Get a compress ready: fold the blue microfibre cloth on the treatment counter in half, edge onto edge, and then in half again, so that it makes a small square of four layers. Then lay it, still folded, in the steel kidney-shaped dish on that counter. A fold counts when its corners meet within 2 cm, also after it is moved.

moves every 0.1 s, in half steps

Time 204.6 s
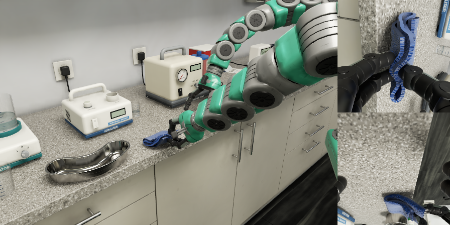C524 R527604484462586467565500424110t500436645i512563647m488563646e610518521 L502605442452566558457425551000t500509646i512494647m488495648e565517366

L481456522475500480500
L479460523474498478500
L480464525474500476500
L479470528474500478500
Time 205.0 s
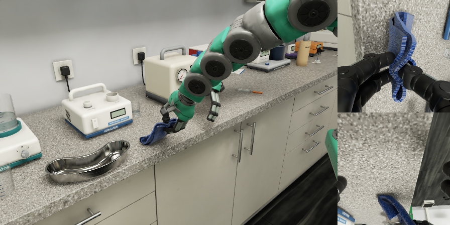C524 R527604484462586467565500424110t500436645i512563647m488563646e610518521 L498597447464582544447443563000t500509646i512494647m488495648e565504386

L477474528475500480500
L483480522480500486500
L491490510491500493500
hold
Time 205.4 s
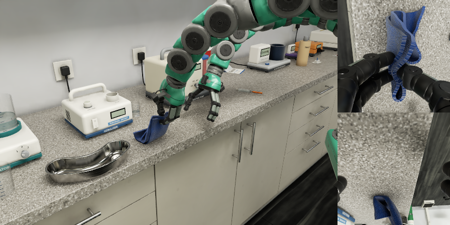C524 R527604484462586467565500424110t500436645i512563647m488563646e610518521 L495593451473591532442458570000t500508646i512494648m488495648e562501399

hold
hold
hold
hold
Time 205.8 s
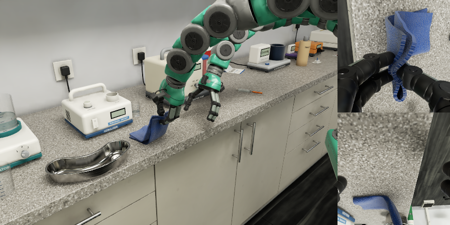C524 R527604484462586467565499424110t500436645i512563647m488563646e610518521 L495593451473591533442458569000t500508646i512494647m488495648e562501399

hold
hold
L510500487501500502500
L520500473503500503500
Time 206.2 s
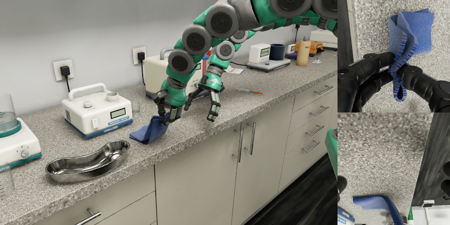C524 R527604484462586467565499424110t500436645i512563647m488563646e610518521 L496593450473590533442457569000t500508646i512494647m488495648e563501398

L525500465504498505500
L527504464504500505500e523494448
L527502464506500504500e523496448
L523500465506500504500e522496451
